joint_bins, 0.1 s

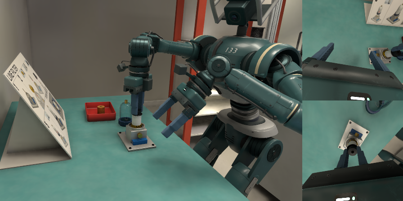R joints 98 -2 -93 64 -81 91 116, 496 67 120, 0 -1 -100, -77 -64 0, 26. L joints 47 62 -34 126 -123 79 37, 496 258 150, 67 -15 -73, -22 -98 0, 110. Torso joints 353. Base. Camera 778 801 405, -39 -87 -30, -92 39 6

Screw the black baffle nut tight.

129 128 126 128 130 127 170 0 128 128 128 128 128 128 128 255 128 128 128 128
